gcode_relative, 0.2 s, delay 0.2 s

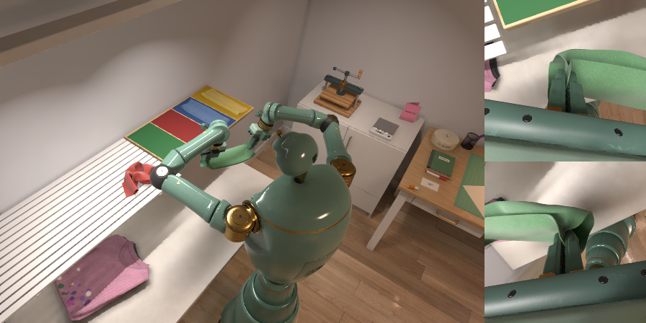R 430 -82 1229, 11 39 -92, -2 -92 -39, 3. L 455 135 1233, 32 8 -95, -12 -99 -12, 3. Base. Camera -502 656 2302, 57 -43 -70, -53 -84 8

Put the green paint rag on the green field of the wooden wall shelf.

T1 G91 G1 X0.0 Y0.0 Z0.0 A0.0 B0.0 C0.0 S2.7
T2 G91 G1 X0.0 Y0.0 Z0.0 A0.0 B0.0 C0.0 S4.2
M100 (base) -2.7 28.9 -3.7
